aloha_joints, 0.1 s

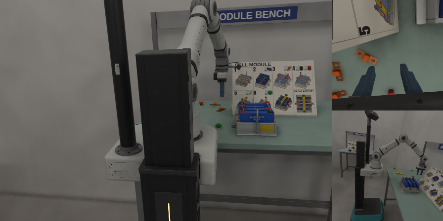R joints 14 43 87 0 50 78, 650 -145 117, -1 0 -100, -100 2 1, 44. Torso joints 573. Base. Camera -898 -154 532, 93 20 -31, 19 -98 -6
[0.238, 0.752, 1.516, -0.008, 0.881, 1.363, 0.40, 0.573, 0.000, 0.000, 0.000]

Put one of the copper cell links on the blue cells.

[0.183, 0.884, 1.312, -0.002, 0.945, 1.422, 0.40, 0.573, 0.000, 0.000, 0.000]
